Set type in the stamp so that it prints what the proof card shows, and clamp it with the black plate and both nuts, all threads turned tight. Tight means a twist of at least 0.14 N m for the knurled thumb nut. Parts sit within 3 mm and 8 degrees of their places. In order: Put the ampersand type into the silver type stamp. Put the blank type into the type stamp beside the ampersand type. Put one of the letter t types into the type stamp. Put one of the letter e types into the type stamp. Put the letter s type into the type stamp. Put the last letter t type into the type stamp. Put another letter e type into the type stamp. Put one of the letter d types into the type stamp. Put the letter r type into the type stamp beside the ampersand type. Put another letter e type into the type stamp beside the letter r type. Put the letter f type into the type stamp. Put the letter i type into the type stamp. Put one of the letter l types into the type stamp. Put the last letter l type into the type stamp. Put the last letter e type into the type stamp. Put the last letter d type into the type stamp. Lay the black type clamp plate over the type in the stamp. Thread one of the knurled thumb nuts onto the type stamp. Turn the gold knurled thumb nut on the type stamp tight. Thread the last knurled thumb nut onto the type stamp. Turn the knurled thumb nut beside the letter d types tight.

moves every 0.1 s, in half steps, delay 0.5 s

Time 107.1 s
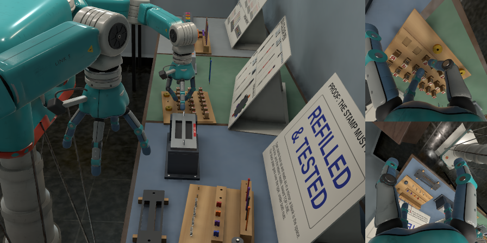C529 R467606417500600500508500600126t500427623i572500623m500572623r428500623e422566362 L502655570500600500400500492015t500514623i596500608m500486623r404500608e459600628

hold
hold
L500496500t500496500m500504500
L502498500t500495500
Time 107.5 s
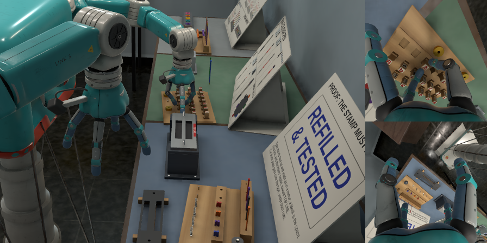C529 R467606417500600500508500600126t500427623i572500623m500572623r428500623e422566362 L502659570500600500400500492018t500516623i596500608m500484623r404500608e458601628

Lt500495500m500505500
L500496500t500495500m500505500
L498494498t500495500m500505500
L498490498t500497498i499500501m500504498r501500501
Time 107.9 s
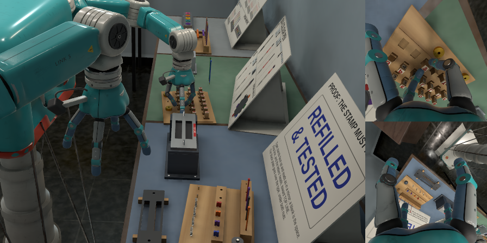C529 R467606417500600500508500600126t500427623i572500623m500572623r428500623e422566362 L502660570500600500400500492018t500516623i596500608m500484623r404500608e458602628

L498474500t500494496i496500503m500509494r504500503
L500454502500496500500t500491494i495500504m500514491r505500504
L498432500500480498500i495500504r505500504
L497414493498460498500t500491495i495500504r505500504
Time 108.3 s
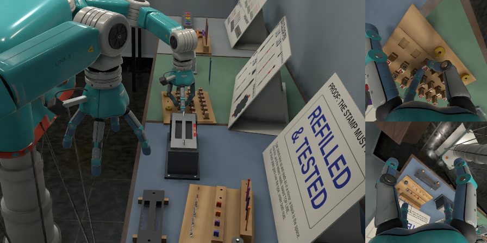C529 R467606417500600500508500600126t500427623i572500623m500572623r428500623e422566362 L502660570500600500400500492010t500511624i596500608m500488623r404500608e459602628

L497416483497438495500i495500504r505500504
L495428471497422495500i494500504r506500504
L497446453495414495500i494500504r506500504
L497460438493412495500i494500504r506500504
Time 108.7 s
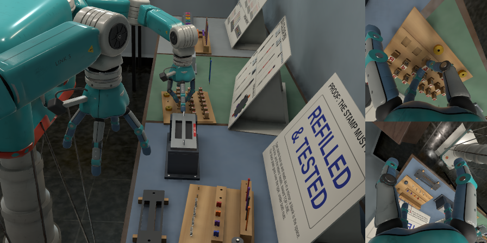C529 R467606417500600500508500600126t500427623i572500623m500572623r428500623e422566362 L502653570500600500401500489007t500510623i593500611m500489623r407500611e459597629

L499474433493412495500i494500503r506500503
L499482433493412495500i494500503r506500503
L497488430491412496500i494500503r506500503
L493490428489412496500
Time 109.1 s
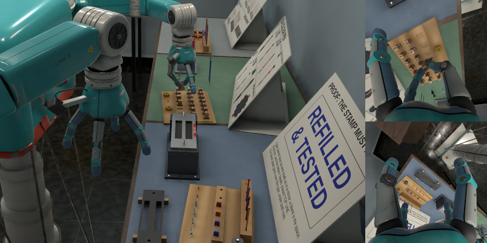C529 R467606417500600500508500600126t500427623i572500623m500572623r428500623e422566362 L502637565504600499418503443007t500510623i587500616m500489623r413500616e463593626

L493494428487412495500i496500502r504500502e532490447
L493498428487414495500e530488447
L495496428485414495500e527504442
L495494428482414497500e524510439
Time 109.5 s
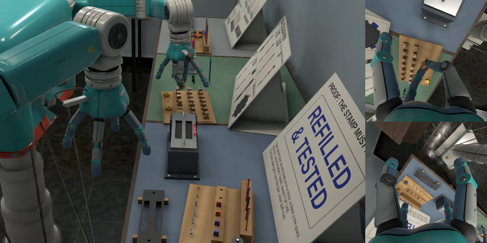C529 R467606417500600500508500600126t500427623i572500623m500572623r428500623e422566362 L502633552509600498462501407007t500510623i580500619m500489623r420500619e469593618

L495494428482412497500e524492439
L493496428482414499500e522490439
L494496426480414498500e517508432
L494498424480414498500e514516427
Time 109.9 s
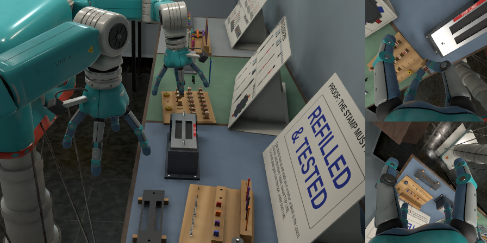C529 R467606417500600500508500600126t500427623i572500623m500572623r428500623e422566363 L501632534515599496533492406007t500510623i576500622m500489623r424500622e477594604

L495504420482424499500
L495510418484438499500
L497518432490462498500
L498522457496486499500
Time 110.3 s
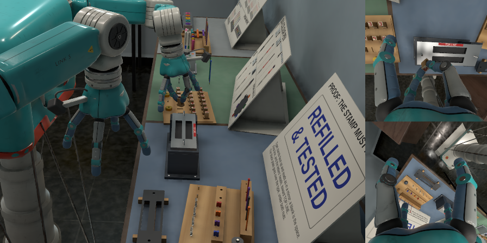C529 R467606417500600500508500600126t500427623i572500623m500572623r428500623e422566363 L500632518519598494583481447007t500510623i575500622m500489623r425500622e482594590

L497514481
R498496502
L498498500
hold
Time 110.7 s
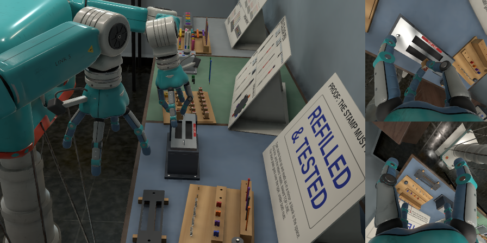C529 R467606417500600500508500600126t500427623i572500623m500572623r428500623e422566362 L500633503523597494597476494007t500510623i575500622m500489623r425500622e483597577

L498498500
L499506496
L498514491
L497514493
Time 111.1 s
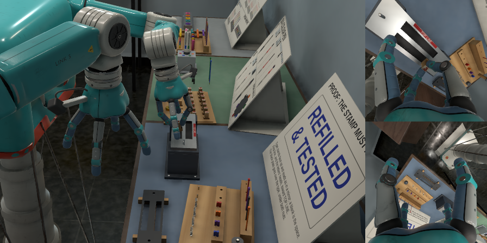C529 R467606417500600500508500600126t500427623i572500623m500572623r428500623e422566363 L500637497524597494597476501007t500510623i575500622m500489623r425500622e483598571

L498510498
L494504501500500502500
L490500500499500504500
L496500499500500512500
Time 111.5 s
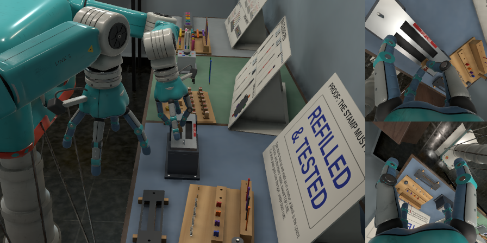C529 R467606417500600500508500600126t500427623i572500623m500572623r428500623e422566363 L500638496524597493597476500007t500510623i575500622m500489623r425500622e483599571

L502502498500500520500
L505502497499502524500
L507500495499502524500
L505498497500500520500
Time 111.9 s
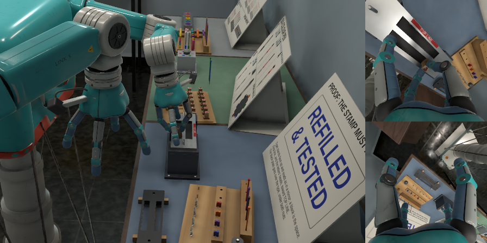C529 R467606417500600500508500600126t500427623i572500623m500572623r428500623e422566363 L499641496523597493597477500007t500510623i575500622m500489623r425500622e483601571

L503498496500500512500
L500498498499500506500
hold
hold
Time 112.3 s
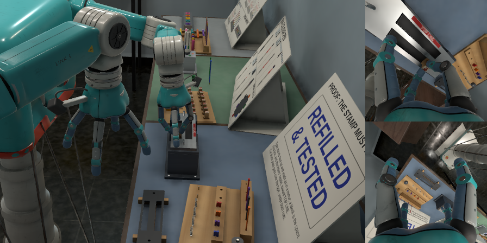C529 R468606417500600500508500600126t500427623i572500623m500572623r428500623e422566363 L500642495511599493599489500007t500510623i575500622m500489623r425500622e483601569

L500496500500500498500t500495498m500506497
Lt500500499m500501500
L498496500500500498500t500502500m500499500
L498496502501500496500t500503500m500497500
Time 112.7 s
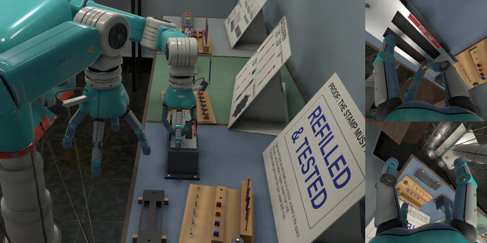C529 R467606417500600500508500600126t500427623i572500623m500572623r428500623e422566363 L501642494500600493600500500007t500510623i575500622m500489623r425500622e482601567

L500494502
L500492500500500498500
L498490500t500501500i509500496r491500496
L496488499i514500492r486500492
